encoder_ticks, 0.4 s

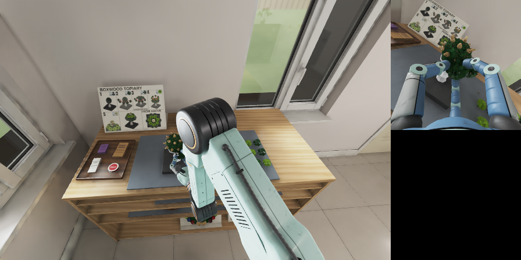R joints -14 46 138 12 -99 91, 507 88 948, 100 5 -4, 5 -100 -1, 32, tips 0 -21 145, 21 12 146, -24 13 146. Torso joints 269. Base. Head -20 42. Camera 52 181 1526, 70 -25 -67, -34 -94 0
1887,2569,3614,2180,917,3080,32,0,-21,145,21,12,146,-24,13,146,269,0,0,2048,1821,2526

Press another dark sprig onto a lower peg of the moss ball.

1889,2569,3608,2178,924,3079,17,0,-2,136,-14,-1,125,11,-2,125,269,0,0,2048,1822,2527
